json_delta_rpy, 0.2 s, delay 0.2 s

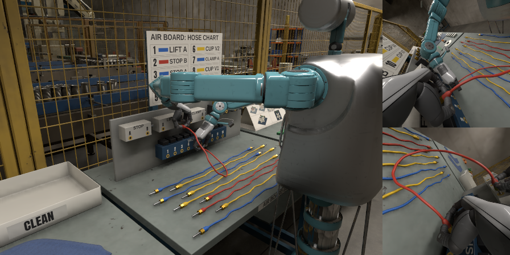R 557 65 50, 22 0 -97, -1 100 0, 2, tips 19 35 106, 19 58 107, 6 46 63. L 557 174 179, 2 0 -100, 0 100 0, 2, tips 18 -35 106, 19 -58 107, 6 -45 63. Base. Camera -265 934 541, 68 -67 -30, -70 -71 0

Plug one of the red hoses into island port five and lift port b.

{"right": {"grip": 0.00, "thumb": {"thumb_x": -0.3, "thumb_y": -1.1, "thumb_z": -0.1}}, "left": {"grip": 0.00}}
